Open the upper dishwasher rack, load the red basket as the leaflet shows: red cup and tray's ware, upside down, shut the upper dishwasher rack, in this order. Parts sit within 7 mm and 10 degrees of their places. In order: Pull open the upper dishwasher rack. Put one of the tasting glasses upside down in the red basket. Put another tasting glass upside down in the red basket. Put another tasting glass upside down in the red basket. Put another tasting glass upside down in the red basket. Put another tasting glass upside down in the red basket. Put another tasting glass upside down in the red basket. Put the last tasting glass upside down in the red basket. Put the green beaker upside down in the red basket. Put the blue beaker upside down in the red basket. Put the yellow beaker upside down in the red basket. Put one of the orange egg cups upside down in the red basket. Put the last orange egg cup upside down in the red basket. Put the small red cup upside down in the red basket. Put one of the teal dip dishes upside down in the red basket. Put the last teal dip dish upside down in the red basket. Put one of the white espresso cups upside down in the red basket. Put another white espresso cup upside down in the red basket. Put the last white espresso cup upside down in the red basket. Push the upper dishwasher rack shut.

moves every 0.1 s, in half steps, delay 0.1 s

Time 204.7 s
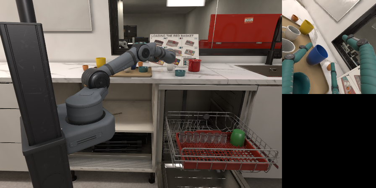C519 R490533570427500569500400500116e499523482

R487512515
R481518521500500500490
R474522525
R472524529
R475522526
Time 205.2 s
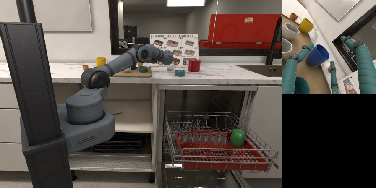C519 R486536574427500568500400500105e497525484

R481518521
R488512511
R493506507500502500460
R497502503500502500460
R499500501500500500460
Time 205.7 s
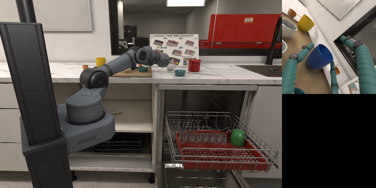C519 R481541579427500569500400500105e494527487

R501502501500500500460
R501502501500500500460
R500502500500500500460
R500500500500500500460
R500500500500500500460
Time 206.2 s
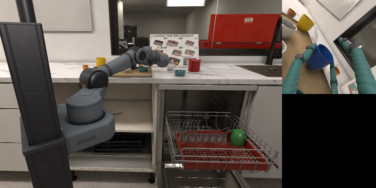C519 R481541579427500569500400500088e494528488

hold
hold
R499492499
R497482497
R493464493
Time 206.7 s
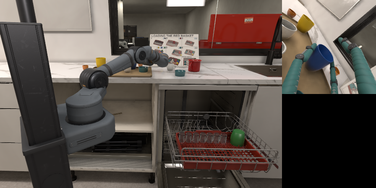C519 R481540579427500569500400500088e494527487

R489452488e480476488
R486456488e482476490
R487468493
R496484496
hold
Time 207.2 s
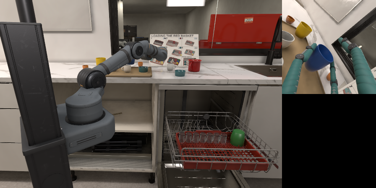C519 R478530577428500569500400500088e490521485

R500498500500500500500
hold
hold
hold
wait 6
R493490498499500499500
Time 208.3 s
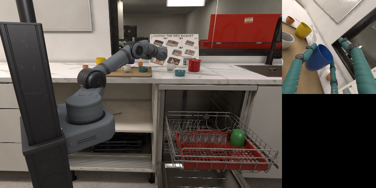C519 R478530577428500569500400500088e490520485

R483476494496500496500
R465462484492498488500
R450454473488498481500
R432454460481498474500
R418460448477496470500
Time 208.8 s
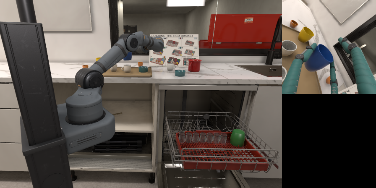C519 R469521572428513568490401508088e483511481

R411476444473496463500
R408492441469494458500
R408506438464492457500
R410520437463492455500
R412538440460492452500
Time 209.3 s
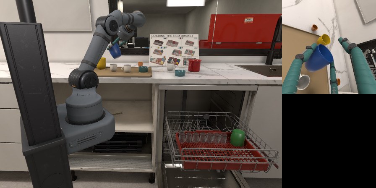C519 R445517556438555556455417532088e459491469

R417554444459490451500e422490505
R426570454459490451500e427504522
R434584463459490454500e431512535
R447592473462490457500
R459594483467492462500
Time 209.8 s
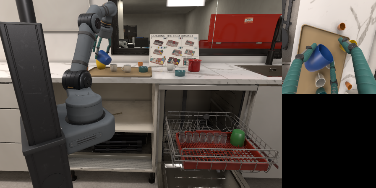C519 R425535543469592525423460550088e437488470

R473584492477494475500
R486566497485496484500
R496544498
R499526499
R499512499500500500500
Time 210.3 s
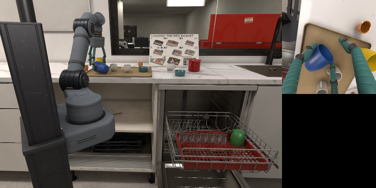C519 R420553541485599509416483552088e428493477

R500506500500500500514
R501506501500500500512
R501504501
hold
hold
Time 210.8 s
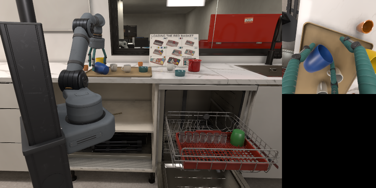C519 R420554541486599509416483551100e427493477

hold
hold
hold
hold
hold
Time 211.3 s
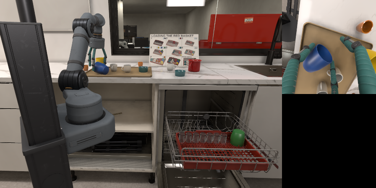C519 R420554541485599509416483551100e427493477

hold
hold
hold
hold
R501496499
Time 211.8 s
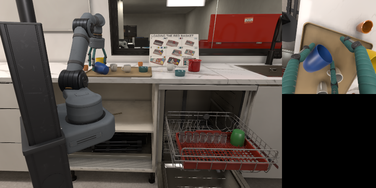C519 R420554541485599509416483551100e427493477

R501488499500502500500
R506474500500512506500
R511464500500524511500
R523456498501542521500
R533452494499560531500
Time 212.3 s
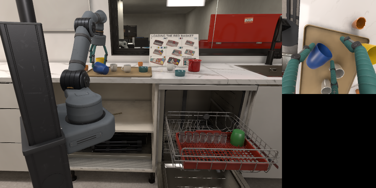C519 R422548541481598511425478562100e429492477

R549454484493574539500
R560464476489580546505e546490459
R567476466486580552500e545490452
R568484458482578553500e542492452
R559492458476576556500
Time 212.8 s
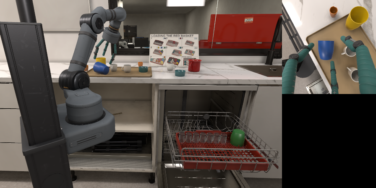C519 R437538535455585526497469595105e441488467

R545500463470572559500
R528504471466566560500
R513502479464560561500
R502500487466552557500
R497500494469542549500
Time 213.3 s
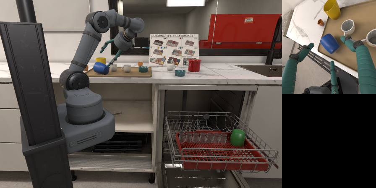C519 R446538527434563541562515577105e450488458

R493500498476528536500
R494500500485516522500
R497500500493508510500
R499500499497502503500
hold
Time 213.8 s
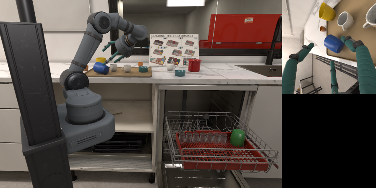C519 R445538526428553545569543559105e453488456

hold
R497508503
R491514505500500500494
R483524508
R477534511503500500490
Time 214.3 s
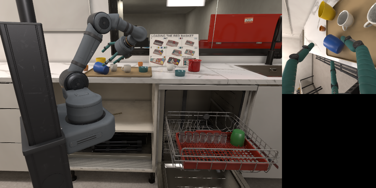C519 R443540527428553545568543559103e452489457

R473542515
R471544516
R477538514
R481528509
R490516507
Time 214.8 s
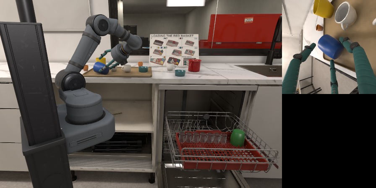C519 R437550531428552545568542560095e450491459

R494508503500500500460
R499504501500500500460
R499502501499500499460
R500502500499500499460
R500500500500500500460
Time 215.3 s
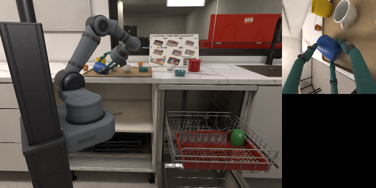C519 R435552531428553545568542560078e450491460

R500500500500500500490
R500500500500500500490
R500500500500500500490
hold
hold
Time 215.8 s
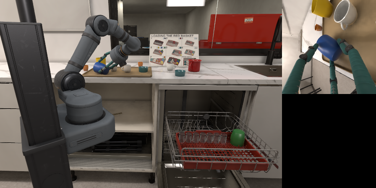C519 R435552531428552545568542560077e450491460

R501492499
R503482500
R508464500
R514452500
R517456498
R513470499e504504499
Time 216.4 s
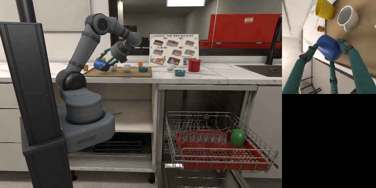C519 R437545531428553545569542559077e449490459

R506484500
hold
R501500501
hold
hold
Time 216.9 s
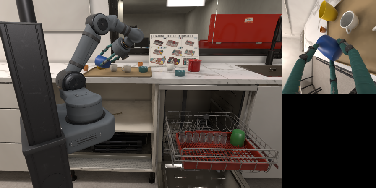C519 R439541531428552545568542560077e450490458

hold
R509496489
R523492475501500499500
R545488457502500496500
R564486439503500494500
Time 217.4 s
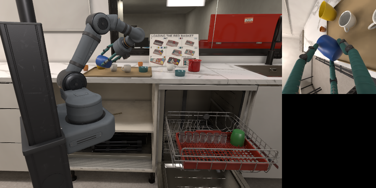C519 R442540528429553546569541560077e451489457

R581484426504498490500
R595486418506498486500
R604494418506496480500
R608502419508496476500
R611510425511494471500
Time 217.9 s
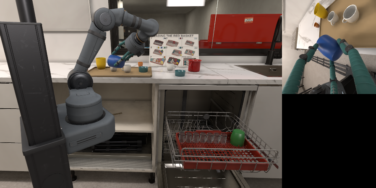C519 R467537507436560549573527562077e459486449

R614516428512494466500e550506477
R616524434511492462500e550514480
R619530437510492461500
R620534441510492458500
R622540445508492454500
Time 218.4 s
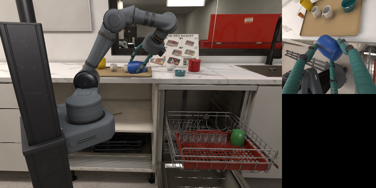C519 R498542489455572553573495569077e472487444

R620544449507492452500
R620548452506490451500
R623552455504490452500
R624554457501490452500
R621556459498490452500e532530484
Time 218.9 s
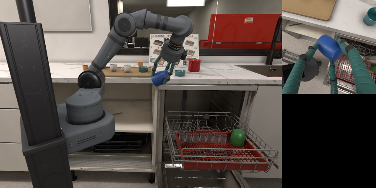C519 R531555476482582554556463574077e484492438

R621560462498490452500e529538484
R620562466497488453500
R620564466494488453500
R620564469491490456500
R620564469491492459500
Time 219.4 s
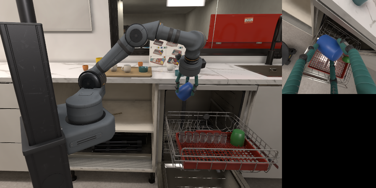C519 R563572466510585551527448581077e496502434

R620568472490492460500
R618570473491492462500
R614570475490492463500e547574491
R614570475490494466500
R614572477489494469500
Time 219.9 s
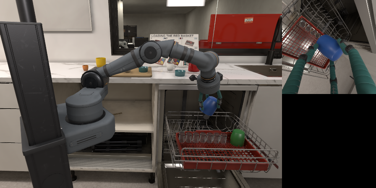C519 R594591459533583546502451587077e511518432

R615574479488494470500
R614574480488496473500
R611572480491496476500
R605570480492496477500
R598568481493498481500
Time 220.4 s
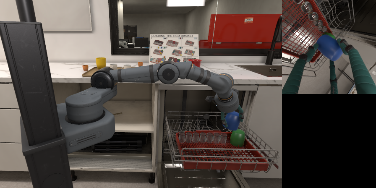C519 R624611453548578540487461591077e529539429

R584556487495500486500
R570544489496500487500
R548530493496500490500
R528520495499500493500
R513508502
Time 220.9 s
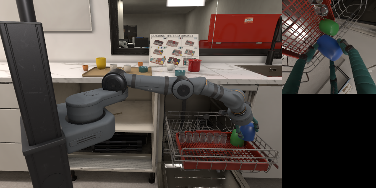C519 R643623450555575537482467593077e544555425

R504502502
hold
hold
R499506501
R500512500
R501526501
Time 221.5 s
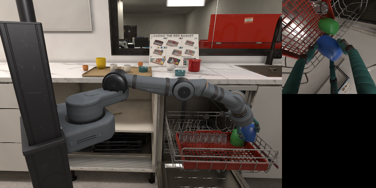C519 R643625450556574537482467593077e545557424

R501540501499500499500
R500554500499500499500
R500560500
R501560499
R500554500
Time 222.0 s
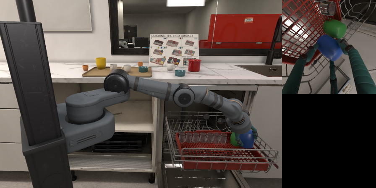C519 R644636450556574537482468593077e546565423

R500542500
R499530499
R500516500
R501508501
R500504500
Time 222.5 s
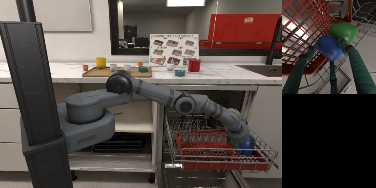C519 R644647450556574537482468593077e546572422

hold
hold
hold
R500500500500500500514
R500500500500500500510
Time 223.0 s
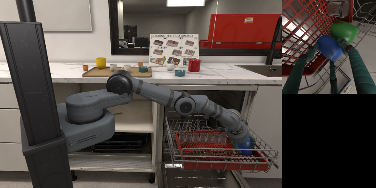C519 R644647450556574537482468593077e546573422

hold
hold
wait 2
R500496500
R500488500
R499476501
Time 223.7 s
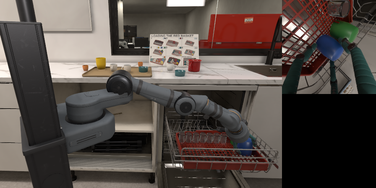C519 R644647450556574537482468593087e546573422

R497466500
R487456501
R476448501499498501500
R459440506500496503500
R442432508500496506500
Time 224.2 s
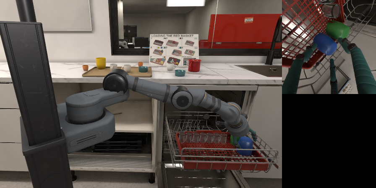C519 R641637450556574537481468593087e543565425

R425426516500494508500
R412420523501492510500
R404418530501488513500
R401416536502486514500e439426514
R400416540501484516500
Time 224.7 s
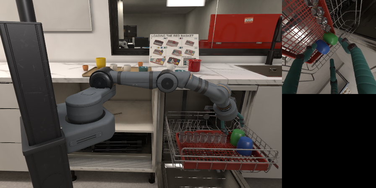C519 R620616454549577541477466591087e527547430

R398418544502484517506
R398418550504482518500
R398422553502480520500
R398424555502480520500
R398426555505480520504e466446516
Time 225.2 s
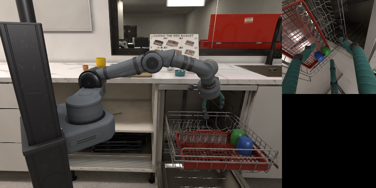C519 R593594466532581549469460586093e511526434

R397426557507478521500
R397428560507476521500
R395430564507476521500
R396430565507476521505
R395432567507476521500
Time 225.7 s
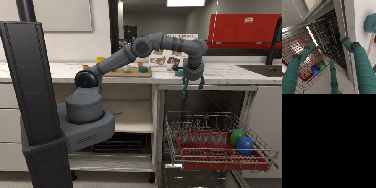C519 R566574481509582557461450577097e500512439

R395436567507476521500
R394438568508476523500e479476528
R395438569508476523504e482484531
R395440572509476521500
R393442574509474521500
